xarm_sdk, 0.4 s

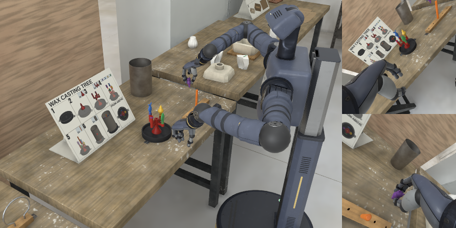R 503 -259 945, 0 0 -100, 95 -31 0, 12, tips 15 32 124, 25 60 125, 6 58 125, -10 43 56, -22 42 51. L 405 301 963, 1 0 -100, -82 57 -1, 30, tips 15 -24 124, 24 -69 126, 6 -70 125, -10 -41 66, -21 -39 60. Base. Camera 160 1525 1887, 20 -82 -54, -97 -24 0
right.set_servo_cartesian([502.8, -259.2, 944.7, 179.9, 0.0, 72.0])
right.set_gripper_position(107)
right.move_thumb(14.9, 32.1, 123.7)
right.move_index(24.5, 60.0, 125.1)
right.move_middle(5.7, 58.4, 125.0)
right.move_ring(-10.1, 43.3, 55.7)
right.move_little(-21.8, 42.0, 50.7)
left.set_servo_cartesian([405.3, 301.1, 962.7, -179.7, 0.2, -124.7])
left.set_gripper_position(267)
left.move_thumb(14.9, -24.1, 124.2)
left.move_index(23.5, -69.1, 125.7)
left.move_middle(6.2, -69.5, 125.5)
left.move_ring(-10.0, -40.6, 66.5)
left.move_little(-21.0, -38.8, 59.7)
base.move(0.0, 0.0, 0.0)

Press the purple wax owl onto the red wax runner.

right.set_servo_cartesian([532.0, -207.7, 969.7, 178.5, -0.4, 73.2])
right.set_gripper_position(5)
right.move_thumb(17.1, 51.9, 116.4)
right.move_index(22.4, 49.6, 121.3)
right.move_middle(5.3, 49.1, 120.5)
right.move_ring(-10.4, 42.7, 55.7)
right.move_little(-21.3, 41.5, 51.1)
left.set_servo_cartesian([405.4, 301.4, 962.6, -179.7, 0.1, -124.7])
left.set_gripper_position(269)
left.move_thumb(15.1, -24.0, 124.3)
left.move_little(-20.8, -38.7, 59.7)
